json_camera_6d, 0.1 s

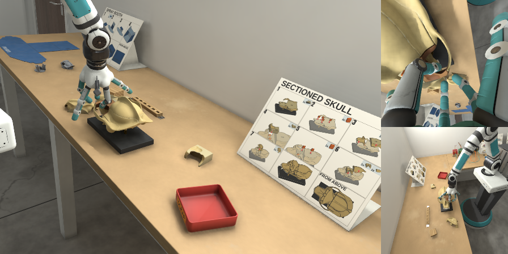R -321 -89 1091, -19 70 69, -74 -56 38, 34, tips 0 -24 146, 112 -36 129, 15 21 146, -15 21 146, -113 -36 129. Base. Camera 1461, 11 -88 -46
{"arm": {"position": [-0.321, -0.089, 1.091], "rotation": [-0.651, 0.437, -0.621, -0.736, -0.564, 0.375], "gripper": 0.034, "thumb": [0.000, -0.024, 0.146], "index": [0.112, -0.036, 0.129], "middle": [0.015, 0.021, 0.146], "ring": [-0.015, 0.021, 0.146], "little": [-0.113, -0.036, 0.129]}, "base": [0.000, 0.000, 0.000]}

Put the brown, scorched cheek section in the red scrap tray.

{"arm": {"position": [-0.321, -0.084, 1.094], "rotation": [-0.651, 0.437, -0.620, -0.736, -0.564, 0.375], "gripper": 0.032, "thumb": [0.000, -0.024, 0.147], "index": [0.114, -0.036, 0.129], "middle": [0.014, 0.019, 0.147], "ring": [-0.014, 0.019, 0.147], "little": [-0.113, -0.037, 0.129]}, "base": [0.000, 0.000, 0.000]}
